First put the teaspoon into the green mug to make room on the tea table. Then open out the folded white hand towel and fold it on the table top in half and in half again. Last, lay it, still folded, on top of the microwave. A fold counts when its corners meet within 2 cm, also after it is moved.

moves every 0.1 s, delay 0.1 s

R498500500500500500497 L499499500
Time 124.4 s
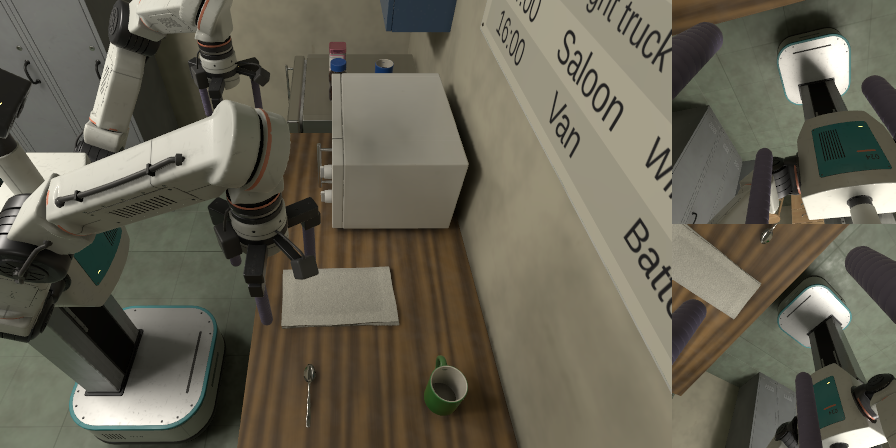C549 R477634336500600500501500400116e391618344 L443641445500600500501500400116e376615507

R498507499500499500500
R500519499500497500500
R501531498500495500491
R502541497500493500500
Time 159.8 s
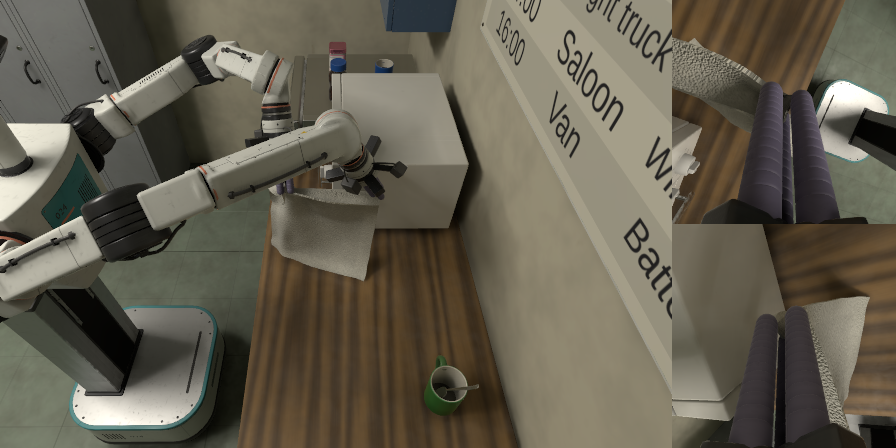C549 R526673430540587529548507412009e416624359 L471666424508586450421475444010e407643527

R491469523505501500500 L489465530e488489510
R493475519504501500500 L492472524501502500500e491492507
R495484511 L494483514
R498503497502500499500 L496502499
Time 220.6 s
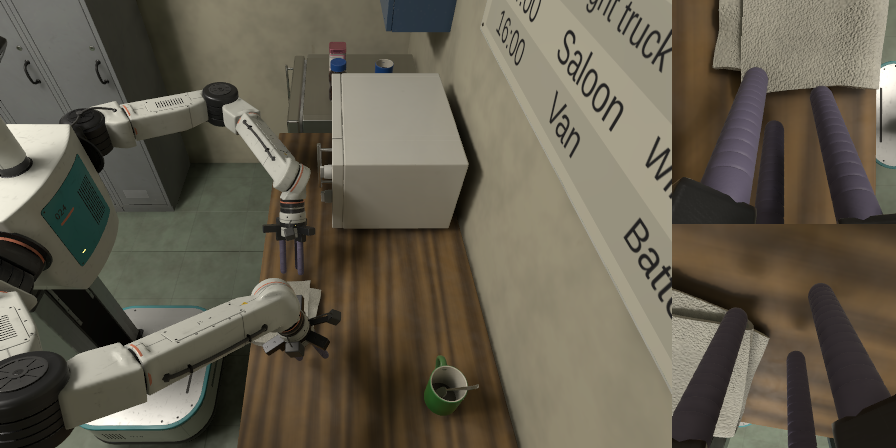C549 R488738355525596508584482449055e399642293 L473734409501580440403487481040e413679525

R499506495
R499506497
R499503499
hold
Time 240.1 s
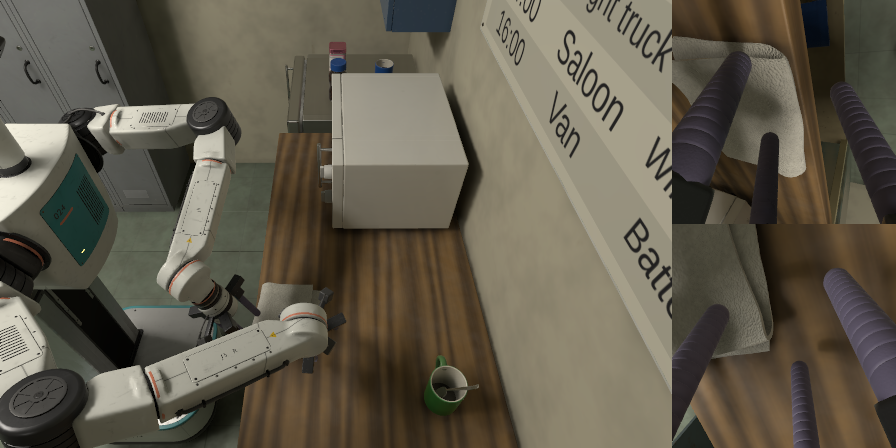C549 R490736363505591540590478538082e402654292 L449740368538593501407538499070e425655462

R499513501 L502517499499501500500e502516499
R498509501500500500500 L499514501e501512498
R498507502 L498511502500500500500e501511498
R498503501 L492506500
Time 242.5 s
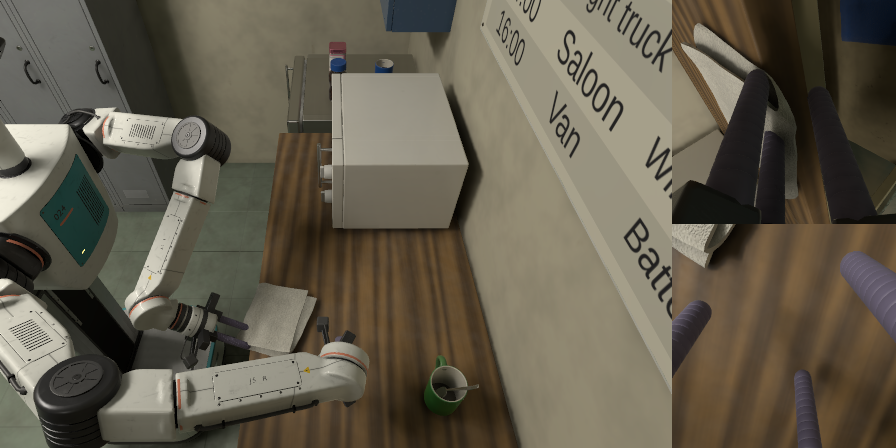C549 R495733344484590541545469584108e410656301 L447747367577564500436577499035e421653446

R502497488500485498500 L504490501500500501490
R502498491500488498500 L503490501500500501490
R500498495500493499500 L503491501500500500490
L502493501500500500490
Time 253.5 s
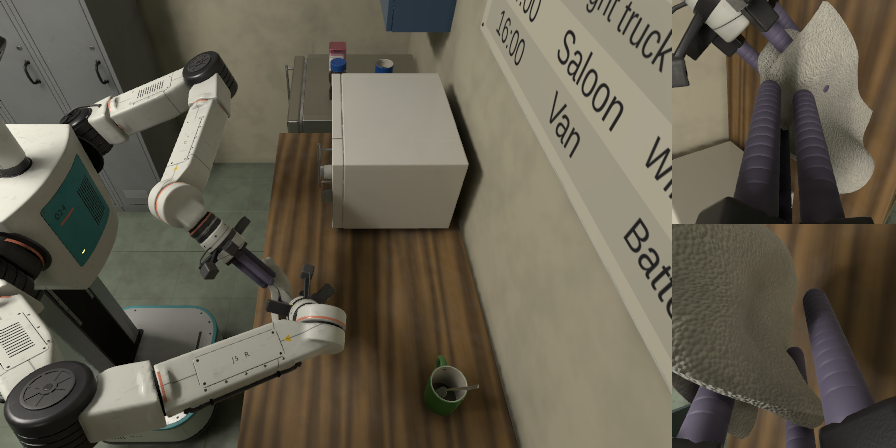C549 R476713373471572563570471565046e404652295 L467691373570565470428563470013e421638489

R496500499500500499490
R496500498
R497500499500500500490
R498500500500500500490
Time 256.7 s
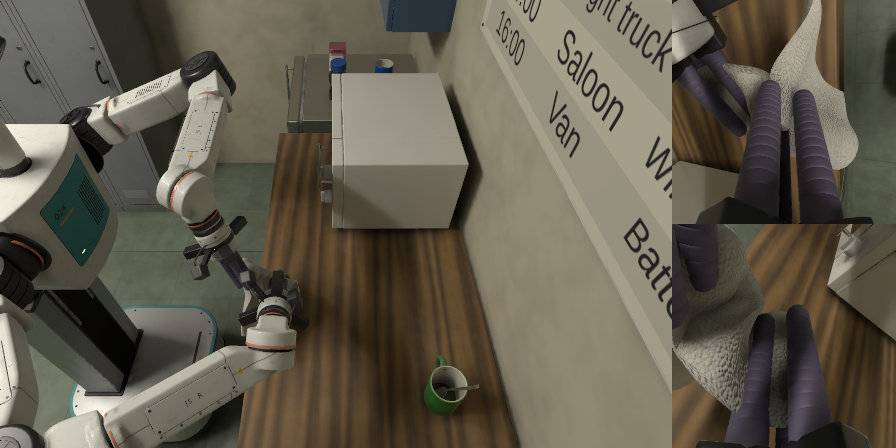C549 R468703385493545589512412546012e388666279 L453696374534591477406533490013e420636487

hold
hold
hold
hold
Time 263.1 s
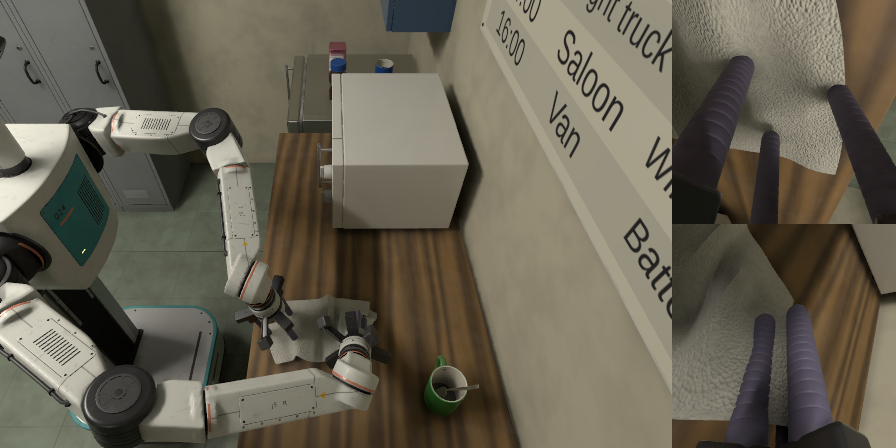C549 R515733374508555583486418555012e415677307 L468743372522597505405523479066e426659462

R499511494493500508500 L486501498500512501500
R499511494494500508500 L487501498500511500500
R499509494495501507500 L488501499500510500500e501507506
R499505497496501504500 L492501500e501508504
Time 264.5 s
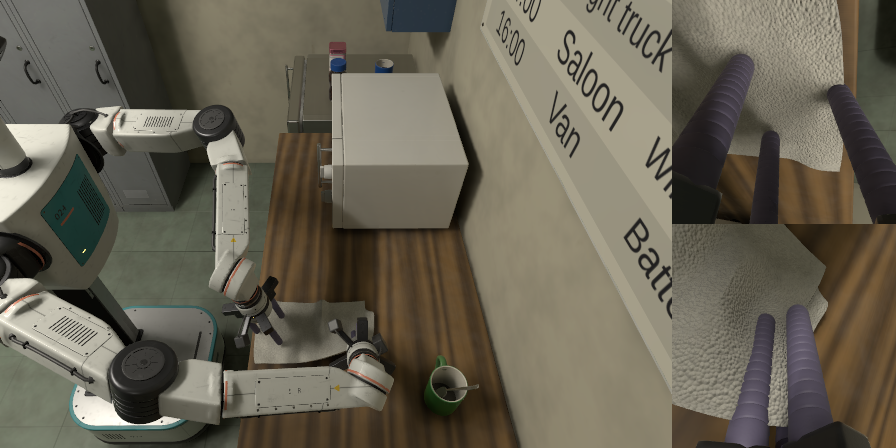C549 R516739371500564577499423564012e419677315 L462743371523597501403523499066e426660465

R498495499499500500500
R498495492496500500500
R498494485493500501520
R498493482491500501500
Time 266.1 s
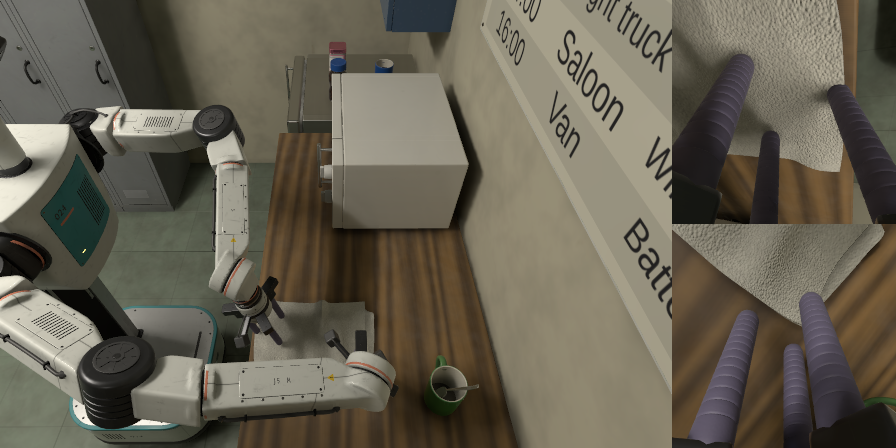C549 R514733346500587549499451587038e416662310 L462743371523597501403523499066e426660465

L498478508494498502505
R498498502499500500500 L499476517491495503500e502498533
L500482526488493504511
L500492532486493504500
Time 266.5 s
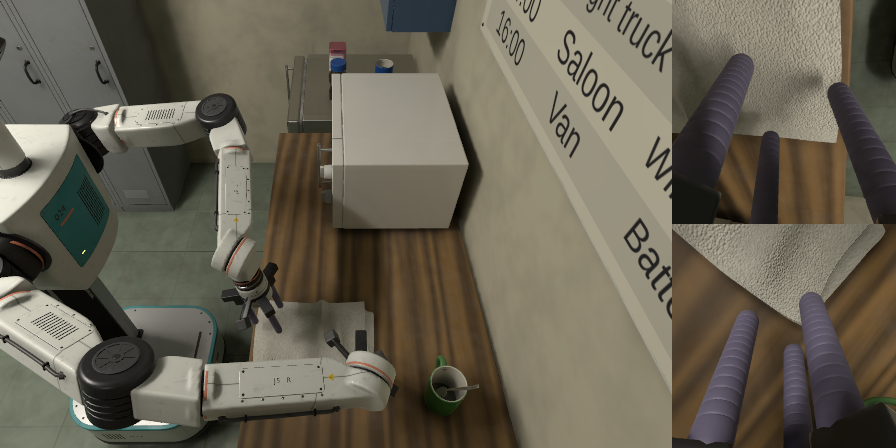C549 R514733346499588548499452588038e417662310 L462734378519598489402518489077e427658480

L500498533486492505507
R498499500 L501501533486492505500e492519554
L501502533486492505506e489525552
L501501533486492505500e485522550
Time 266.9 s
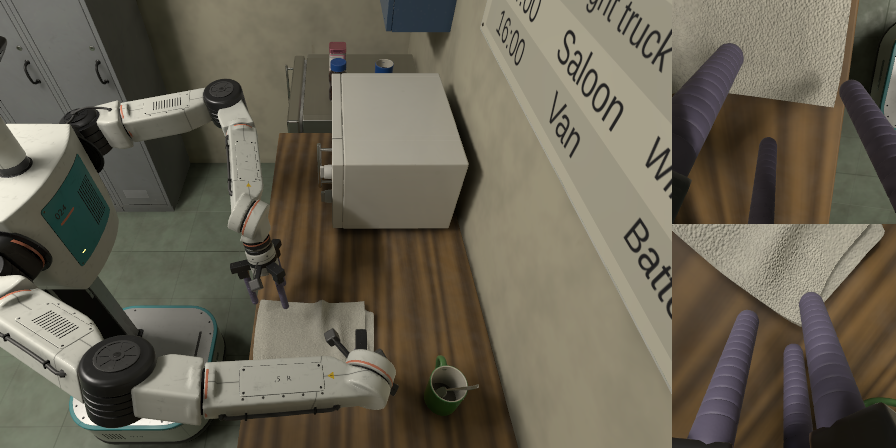C549 R514733346499588548499452588038e416662310 L463735393515594470404507474090e423665505

L501501534486492505506e482522549
L501501534486493505500e478523546
L501501533487493505504e476521542
L501501528489493504500
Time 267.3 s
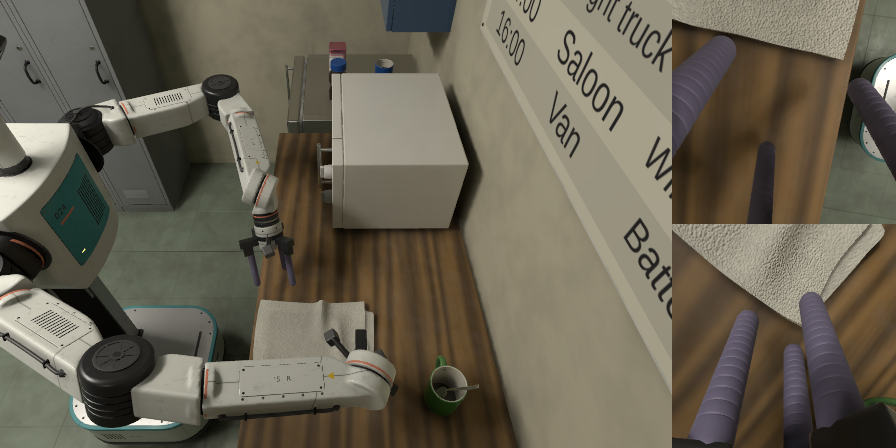C549 R514733346499588548499452588038e417661310 L464735407513587452407493463100e412673526

L500500521491495503500
L499500511
hold
L500499500500500500500
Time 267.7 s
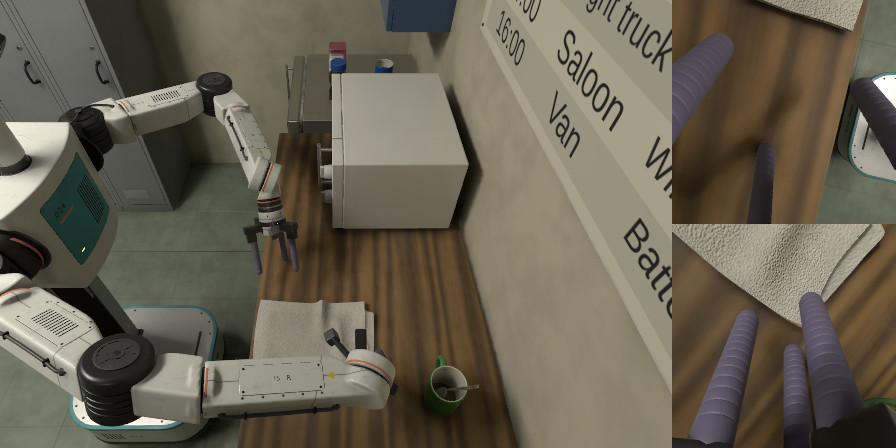C549 R514733347499588548499452588038e417661310 L464735413513583446409488460100e407676533

hold
R498498503500501501500 L499499499500500500494
R497495511499506503500 L498499491502500501500
R496492518498511505500 L498499481504501502489
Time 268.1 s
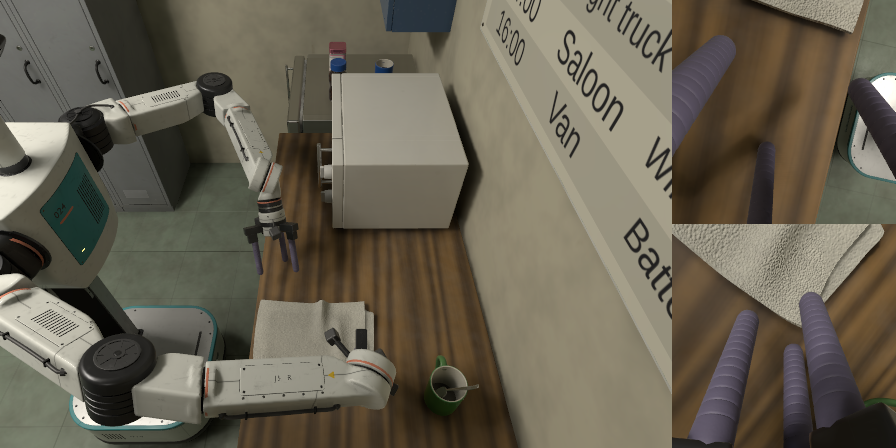C549 R514732349499588548504452588038e417661310 L464735411512584447409487459094e409675532

R496490522497513507500 L498498474506502502500e521495469
R496491524497514508504 L498498472507502503492
R496492526497515508500 L498498472507501503500
R495495527497515508508 L498498472507501502492
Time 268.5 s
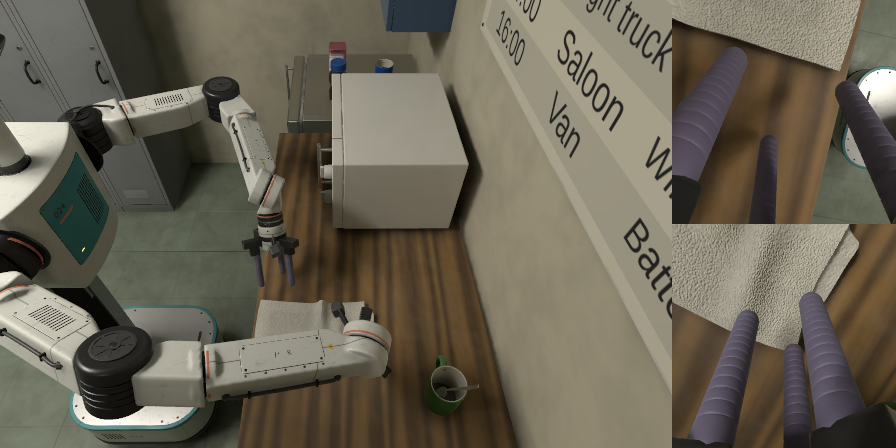C549 R513729359499590544528458586042e417656312 L464735399507589455409487461078e418671517

R495497529497515508500 L498498472507502502500e517494462
R495501530497515508504 L498497473506502503495
R495504530497515508500 L498498477505501503500
R495505531497515508505 L499498482504501501500
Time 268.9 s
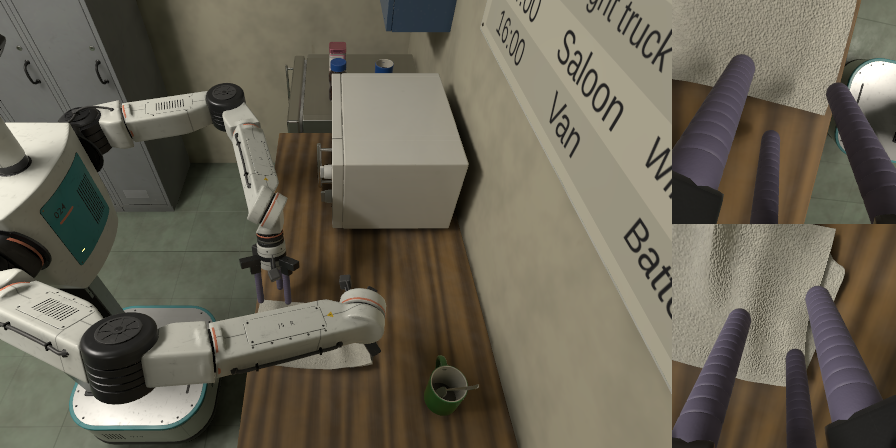C549 R511730372497592540553467579050e419654318 L463735387502593463409487462064e424667501

R494505532496515508500e508498524 L498498491
R494505532496515507505e510499525
R495504532497514507500e509503524 L499499502500500500500
R495505531497514508504e509504527
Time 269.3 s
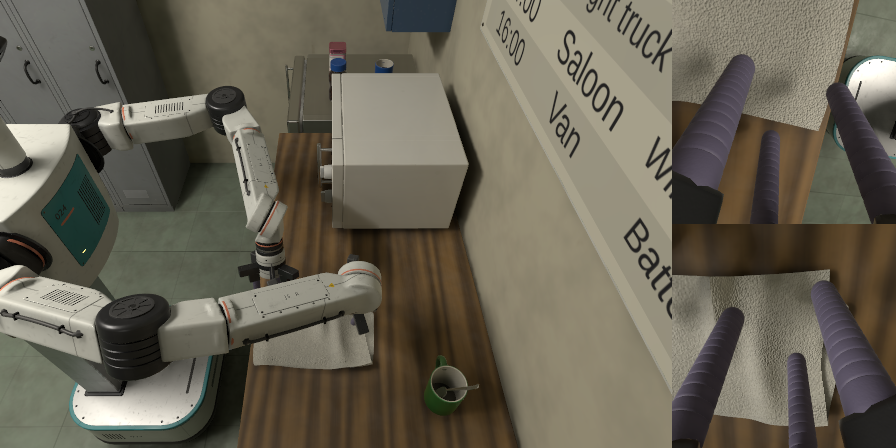C549 R509732386495593536572479566060e422652326 L463734385501594465408487462064e425666497

R495505526497513507500
R496503521498510505500
R497501512499506503500
hold
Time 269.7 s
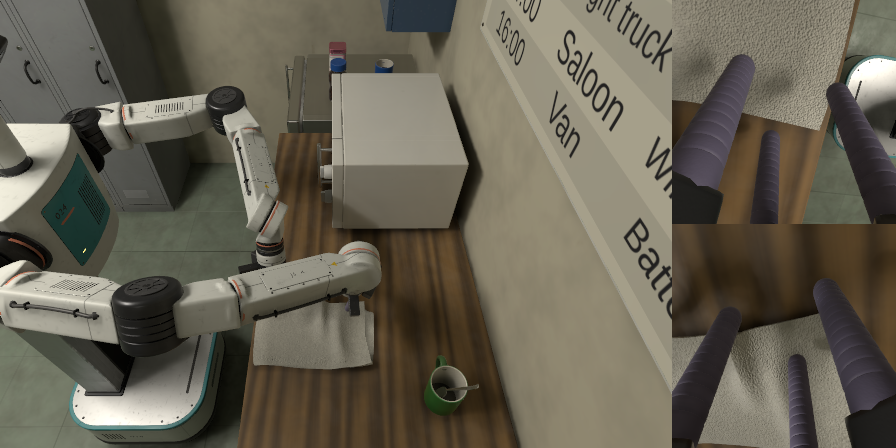C549 R508735395492594533583488554064e425653334 L463735385501594465408487462064e425666497

hold
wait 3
R499499500
hold
hold
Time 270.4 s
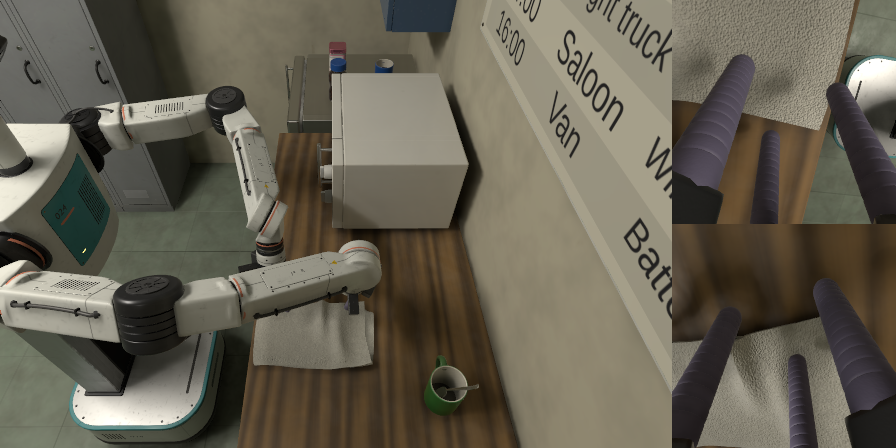C549 R508735394492594534583488554064e425653334 L463735385501594465408487462064e425666497

R498499500
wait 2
R499506501500500499500 L499505499
R499513502 L499512498
R499515502 L499515498
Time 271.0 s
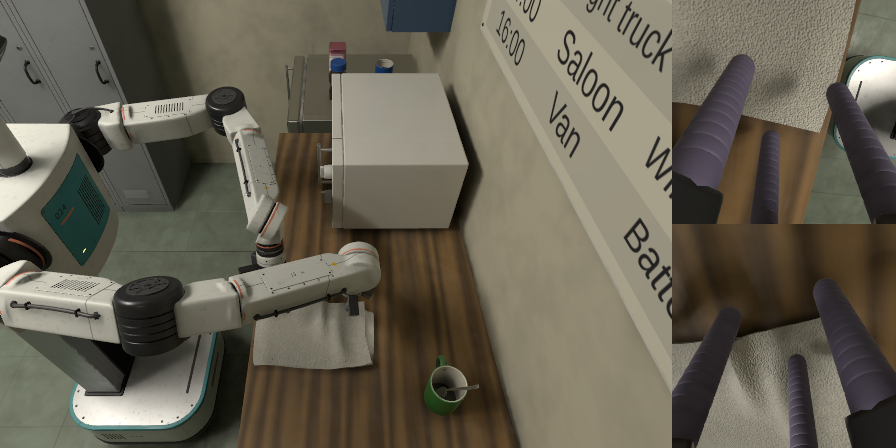C549 R508738395493594534583487554064e425654334 L463737384501594466408487462064e425667497

R499512501 L499513499
R498511501 L498511500e501511498
R498508500500500499490 L499509501500500500490e500511499
R496505499 L501505502
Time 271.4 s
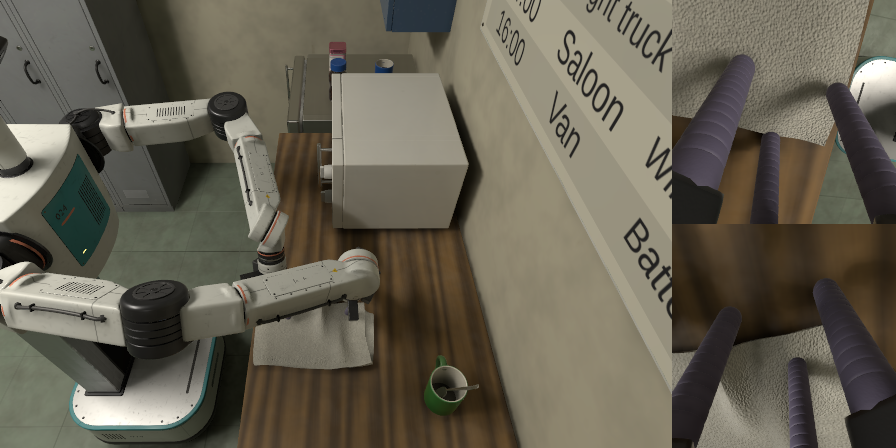C549 R508742395494594534583486554062e425657333 L463742384501594465408487462063e425670496

R494505498500500501490 L503505503500501500490
R495504497500500501490 L505504502500501499490
R494504497500500501490 L506504503500500499490
R493504497500500501490 L505504503500500500490
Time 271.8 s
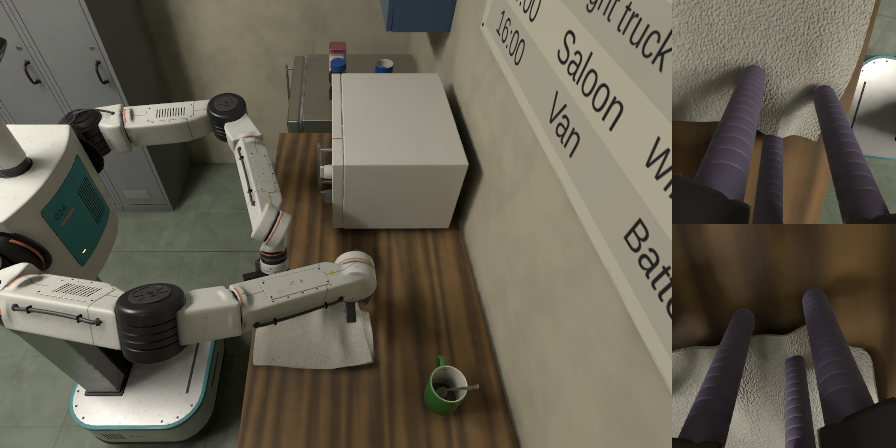C549 R507743394494594534583486554042e425657331 L465743384501594465408487463043e425671496

R493504497500500501490 L505504503500500500490
R493504497500500501490 L504504502500500499490
R493504497500500501490 L505504503500500499490
R493504497500500501490 L505504503500500500490
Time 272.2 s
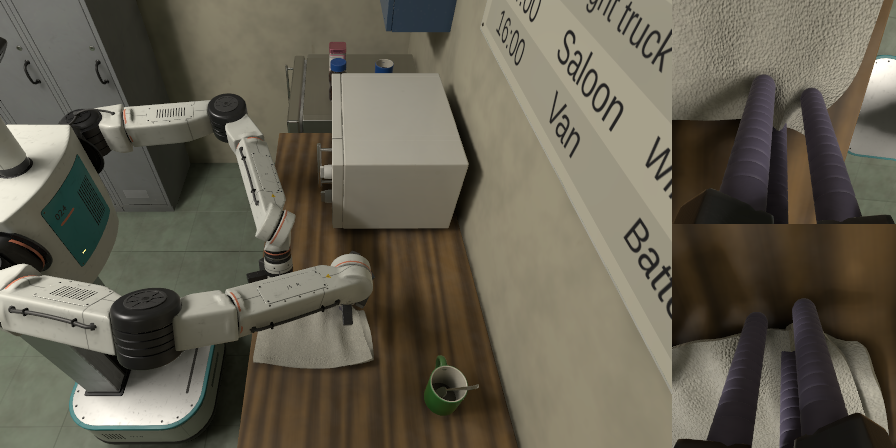C549 R505743393494594534583486554022e424656328 L467743385501594465408487463024e425671496

R493504497500500501490 L505504503500500500490
R494504497500500501492 L504504503500500499491
R495504498499500501494 L504505503501500499492
R496504499499500500495 L502505502501500500493
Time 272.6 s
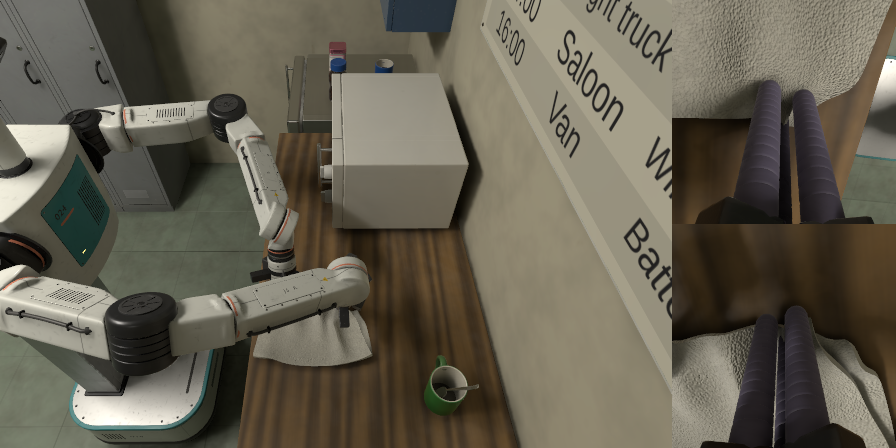C549 R503744392493594534583486554009e423656327 L469743386501594465408487463013e425672496

R497504499500500500495 L501505501501499500493
R497504499500500501495 L500505501501499500494
hold
hold
hold
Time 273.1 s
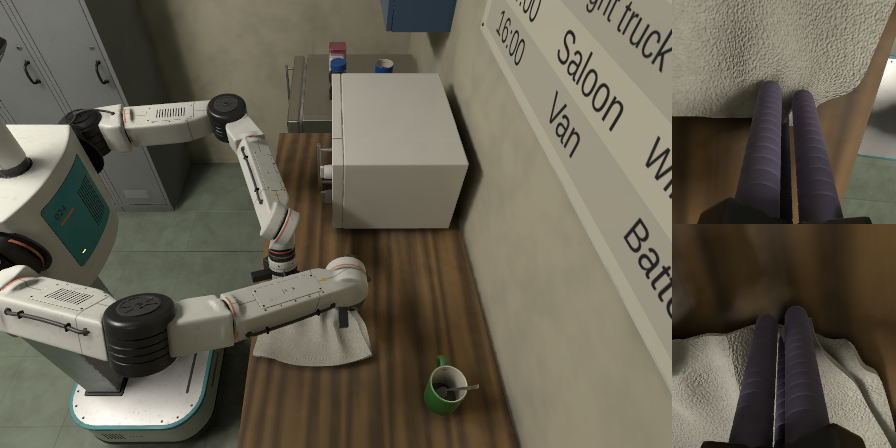C549 R503744391494594534583486554009e423656326 L469743386501594465408487462012e425671496

hold
R498497497 L500498499e500504498
R498490495 L500492497
R498486495 L499488495
R497485496 L498486496
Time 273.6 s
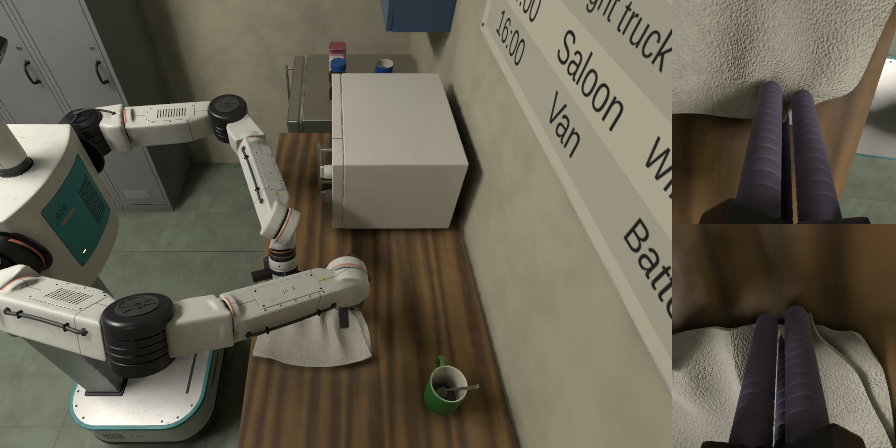C549 R503741390493594534583487554009e422653325 L470740385501594466408487462011e426670495

R498490498 L498491498
L499496500
hold
hold
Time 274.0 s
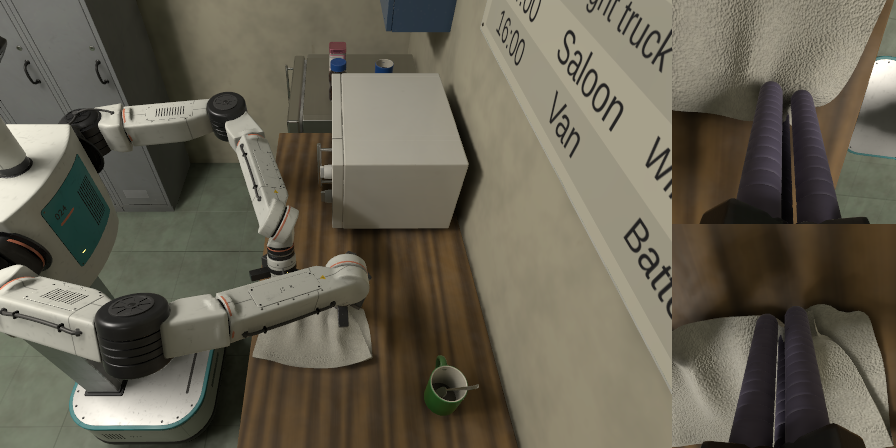C549 R503738389493594534583487554009e422652324 L469738384501594466408487462011e426669494

hold
hold
R493504499
R489511498
R492513498
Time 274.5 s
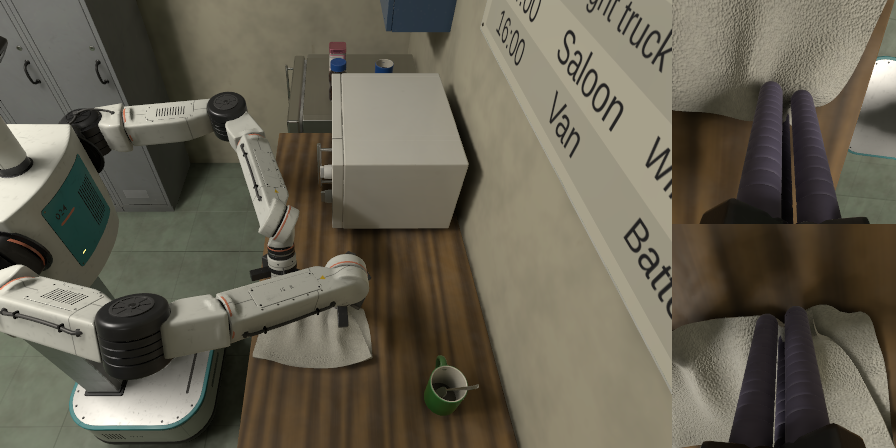C549 R501740389493594534583487554009e421653322 L469738384501594466408487462011e426669494

R496512499500500501500 L498499501
R497507500 L496498501
L493497502
L491496502
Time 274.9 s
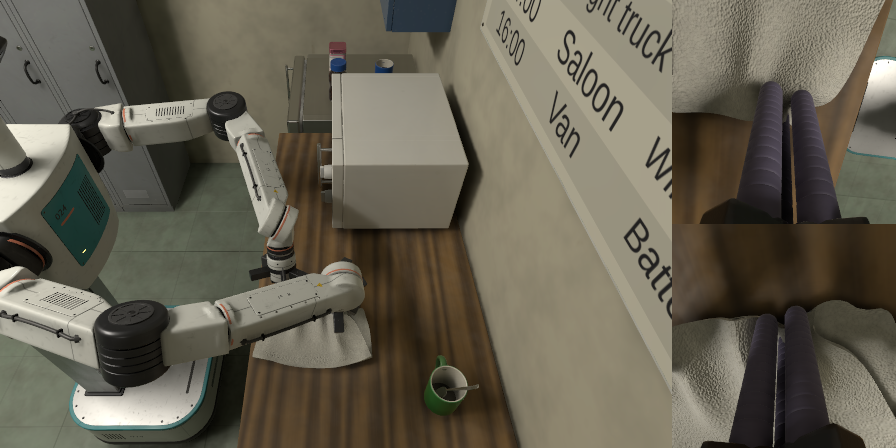C549 R500743388493594534583487554009e421654322 L468738384501594466408487462011e425668495

L491496501
L491496501
L491496502
L492496502500501500500e499502504
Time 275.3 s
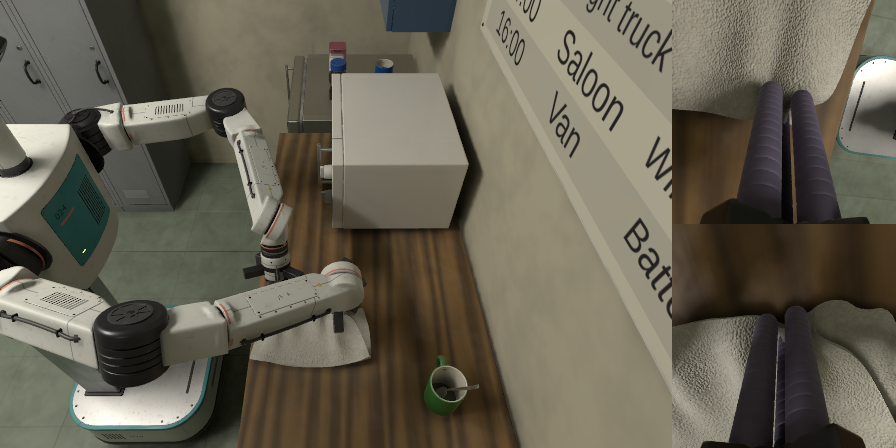C549 R500743388493594534583487554009e421654322 L465736385502594466408488462011e425666497

L492497501e499504504
L494498501
hold
hold
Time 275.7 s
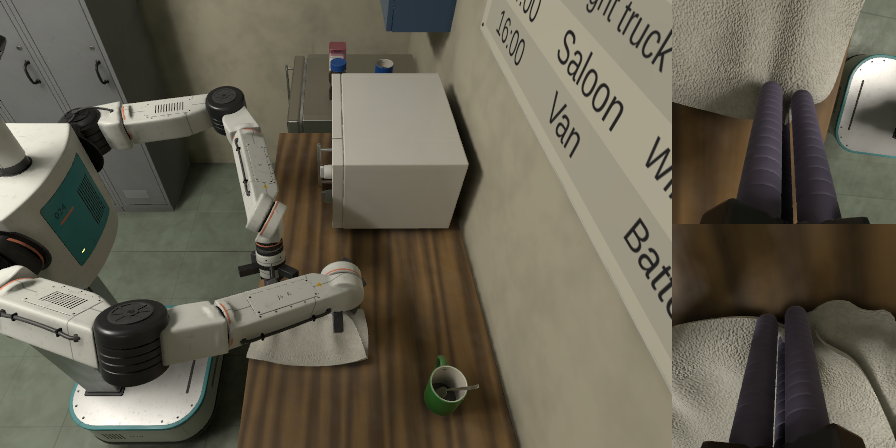C549 R499743388492594534583487554009e421654322 L463736385502594466408488462011e425667498

hold
R504503500 L501503500
R508502501 L505507500
R510502501 L507510500
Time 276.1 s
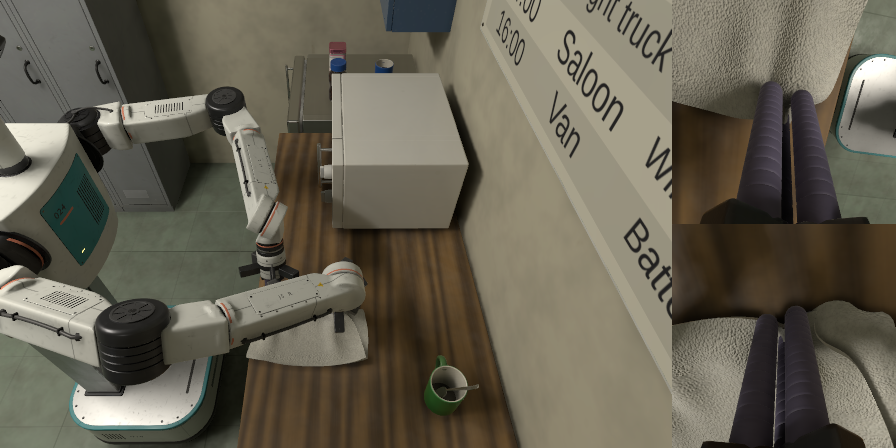C549 R501743388492594534583487554009e422655324 L464737385501594466408488463011e425668497

R511502500 L508510500
R510502500 L508509500
R508502500 L507509501
R506502500 L505510500
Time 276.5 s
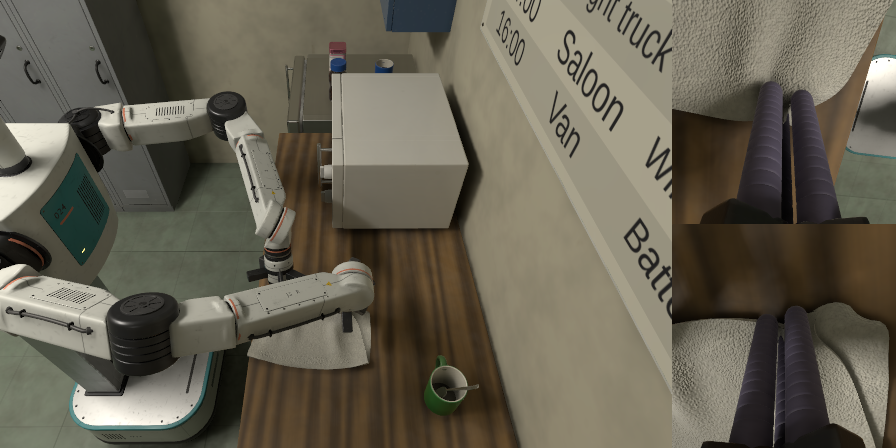C549 R505743388492594534583487554009e424656328 L468742385501594466408487463011e425670496

R504502500 L503509500499500500510e501511496
R502502500 L499507500500500500509e500508499
L496505499501500500520e500506498
R501502500 L494504497e500503498
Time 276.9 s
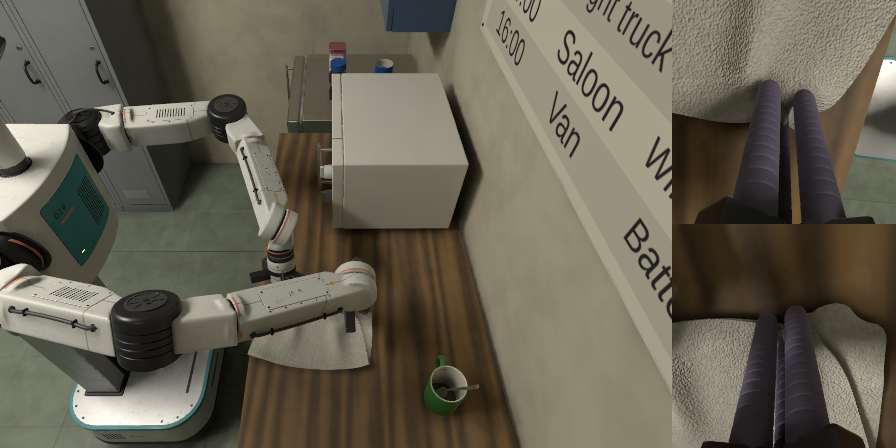C549 R506743388492594534583487554009e424657329 L468743385501594465408487463020e425672495

L493502497500500500522
L492501497
L492501497500500500533
L491501497
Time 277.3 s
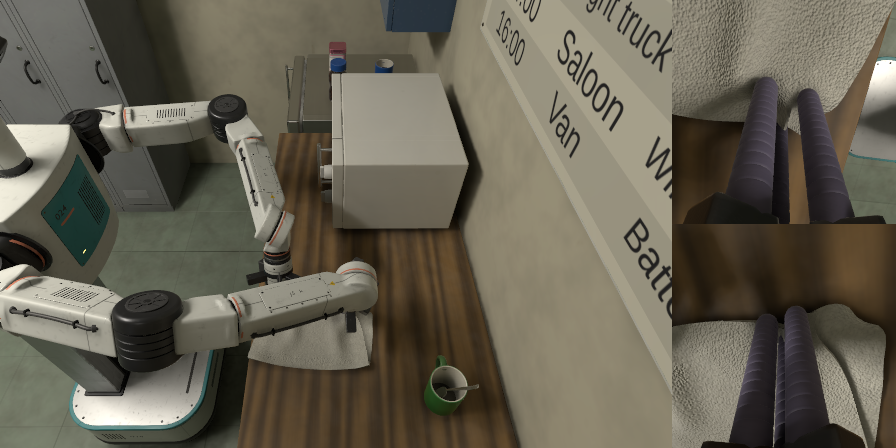C549 R507743388492594534583487554009e424658329 L466743384502594465408488462021e425671496

L490500497500500501540
L490500498500500501537
L492502499501500501515
L494503499
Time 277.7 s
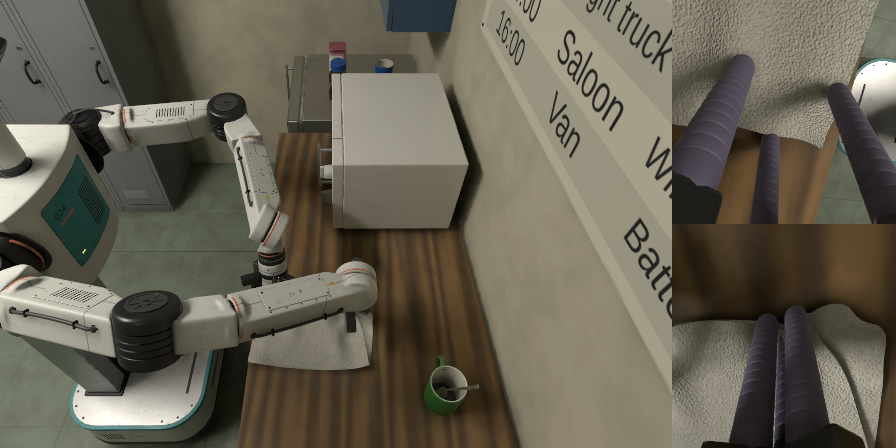C549 R507743388492594534583487554009e424658329 L463742383501594465408487462067e426670495

hold
hold
hold
Re502504504 L497491500494500498493e497507512
L497482501489500497490e494509525
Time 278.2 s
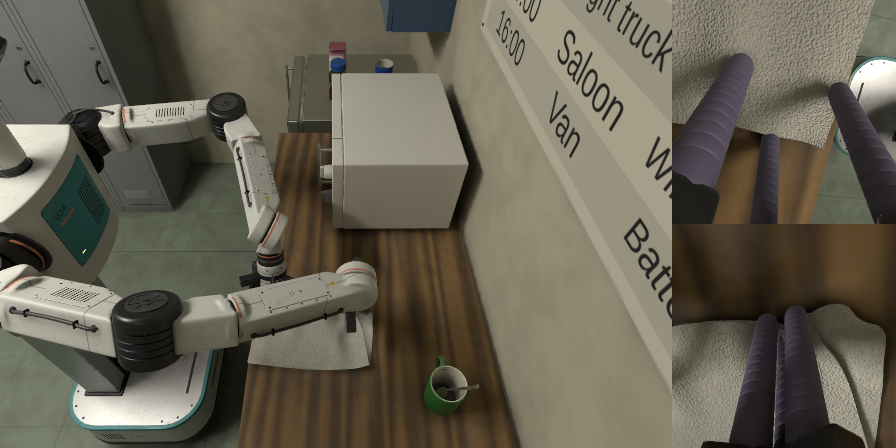C549 R507743388492594534583487554009e424657329 L462742382501594465408487463067e425671497

Re502502505 L496484507485500496490e491516536
L493492512483501496500e485524542
R499502501499500500500 L492497516482501496484e480529545
L491500517482500496474e477531542
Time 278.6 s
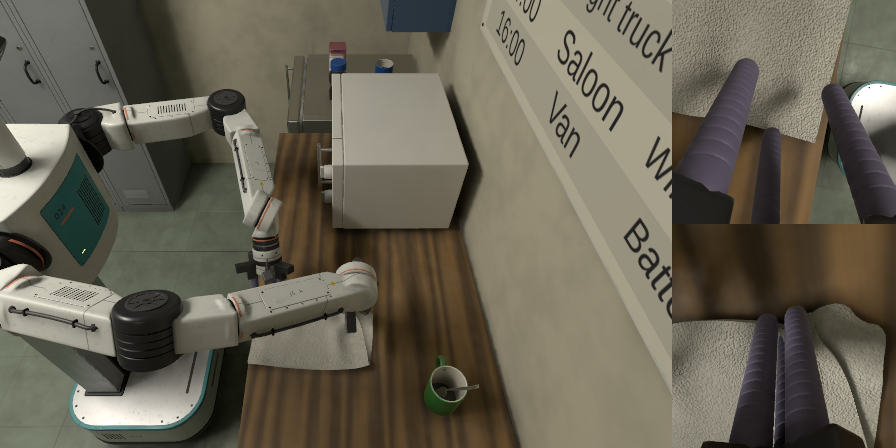C549 R507743388492594534583487554009e424657329 L460736386506583444407484467057e418679515

L490500516482500496500e474531539
L491499516483501496483e472531535
L492499515484500496500
L493500513487500497500
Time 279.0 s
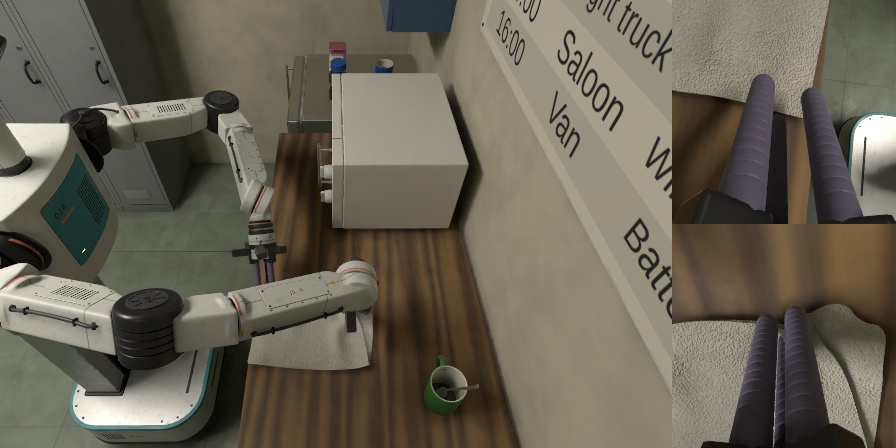C549 R507743388492594534583487554009e424657329 L457736393511565425406482471024e406691531

R498502500 L495500507492500498500
hold
hold
L500499500
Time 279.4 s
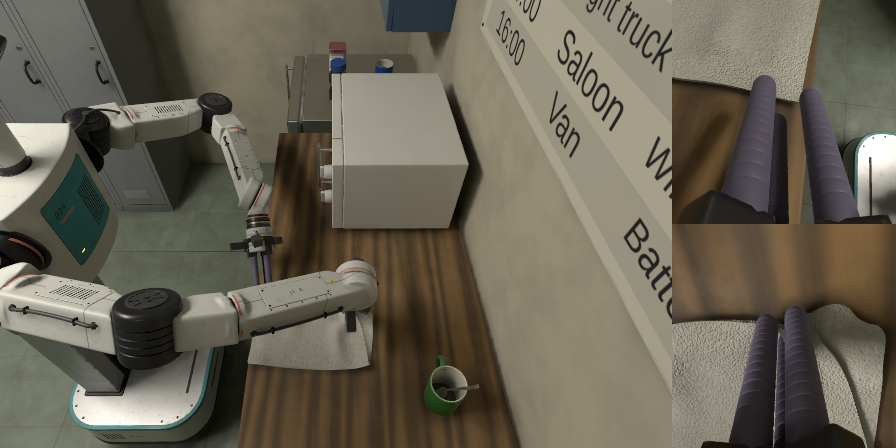C549 R507743388493594534583487554009e424657329 L455737396513557419405482473024e402694535

hold
R498501500
R498495499
R497489498500501500500
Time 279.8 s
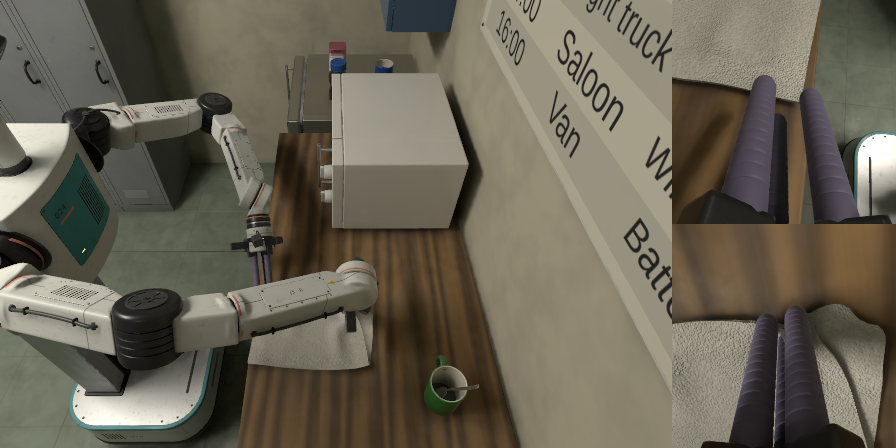C549 R507743388493594534583487554009e424656329 L455737396513557419405482473024e402694535

R498487496500504498500
R499488495500508497500
R501492494500509497500
R502496495500508497500
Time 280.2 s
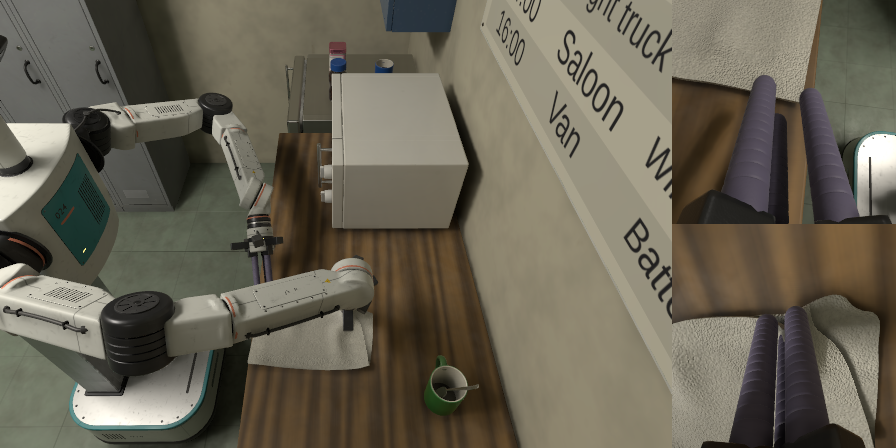C549 R507738387498594534587485547009e421652323 L455736396512557419405482473024e402694535

R501499497500505498500
hold
hold
hold
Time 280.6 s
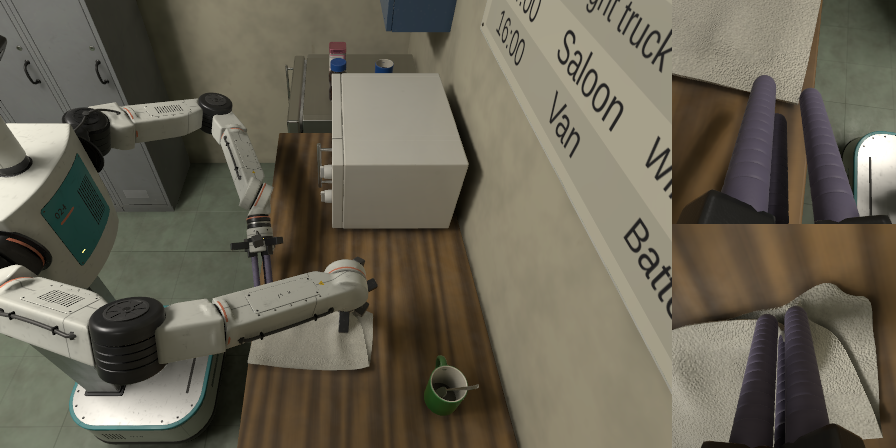C549 R508738386502594534589483541009e420651322 L455737396512557419405482473024e402694535

hold
R501506501
R503512501
R501513500
R499510500500500500511
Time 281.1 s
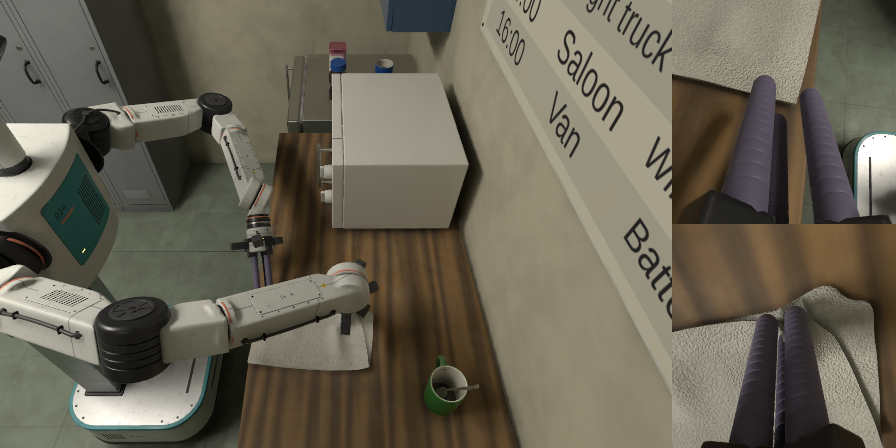C549 R509743386502594534589483542009e422654323 L455737396512557419405482473024e402694535

R500505501
R502502502500500500522
R504501503
R505502502499500500516
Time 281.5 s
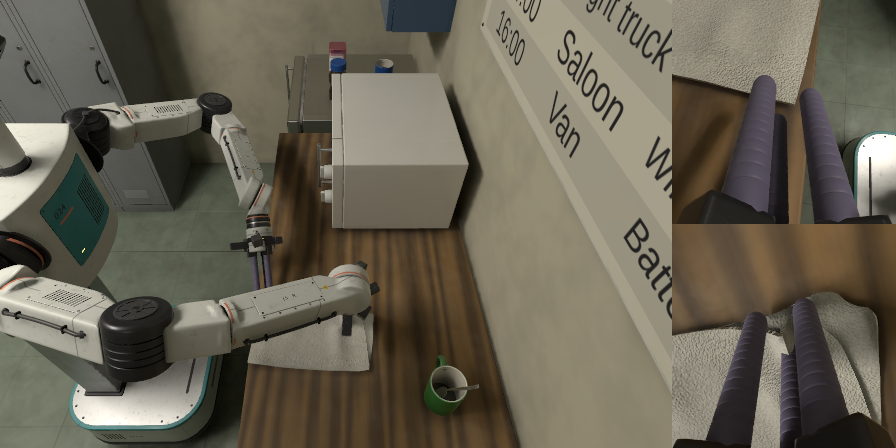C549 R510743387502594534589483542030e422655325 L455736396513557419405482473024e402694535

R505502502
R504502502500500500512
R504501503
R504502502500500500514
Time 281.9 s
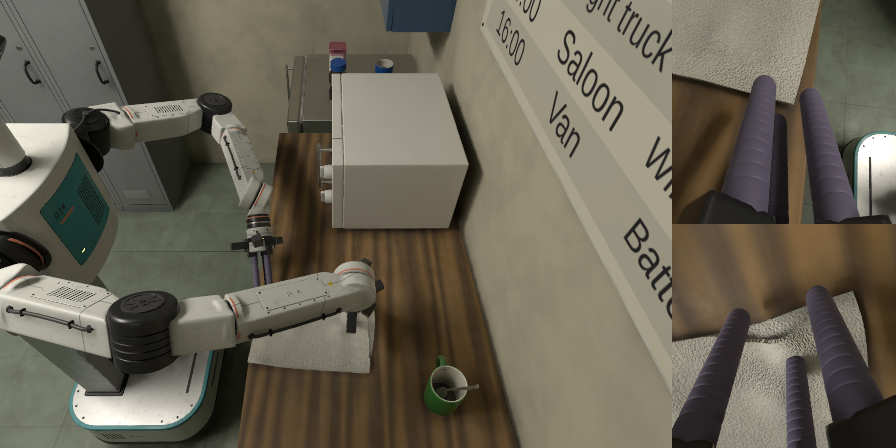C549 R512742388502594534589483542052e424656328 L455737396513557419405482473024e402694535

R505501502
R505502502500500500505
R504502502
R501501501
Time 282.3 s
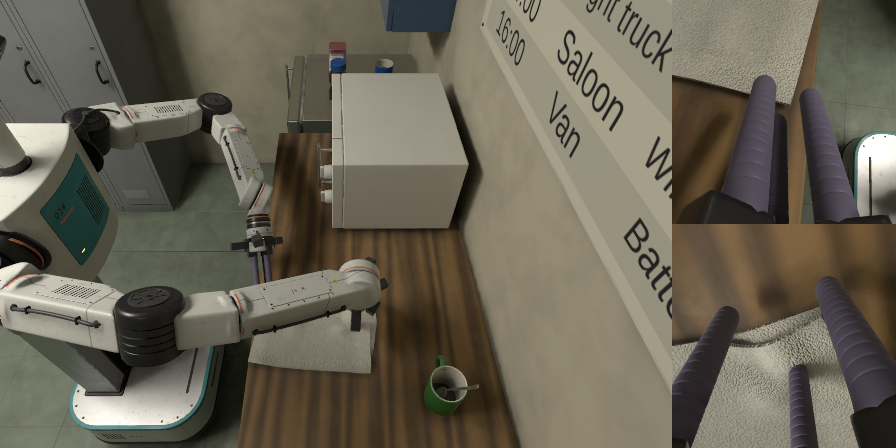C549 R515742389502594534590484541068e425658331 L455737396513557419405482473024e402694535

R500494500
R500485500
R502479502
R505476505
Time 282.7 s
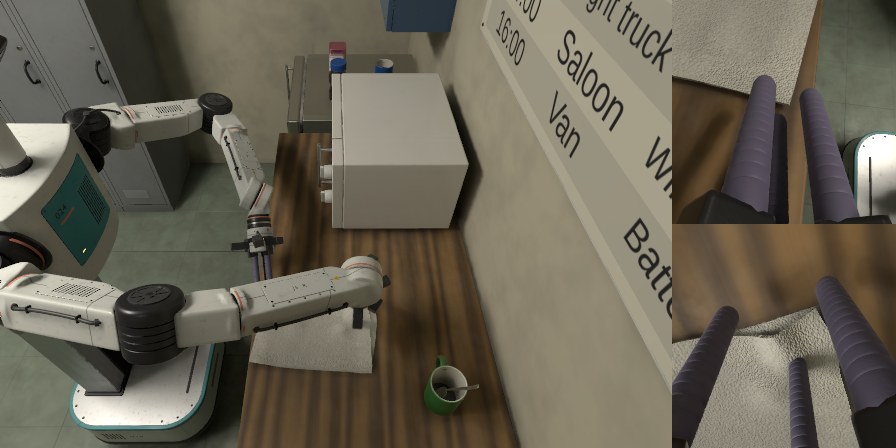C549 R516737389502594534590483541068e425655331 L455737396512557419405482473024e402694535

R507480507
R507485506
R504492504
hold
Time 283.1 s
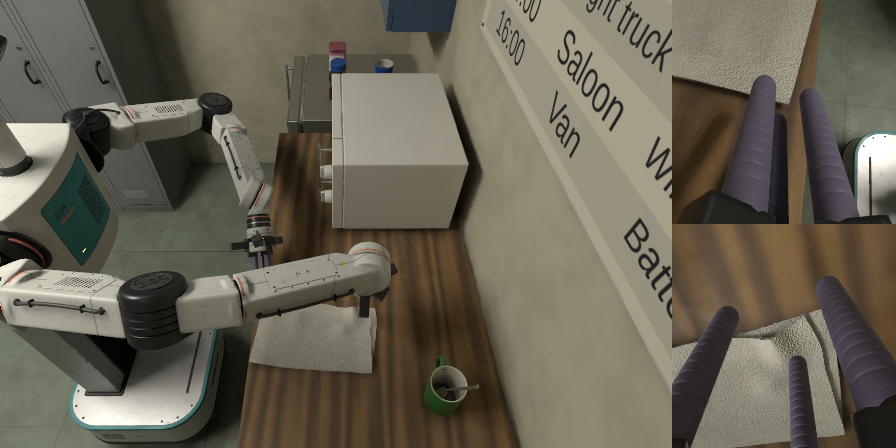C549 R519730392502594534589483542068e426654337 L455737396512557419405482473024e402694535

hold
hold
R498499499
hold
R498499499
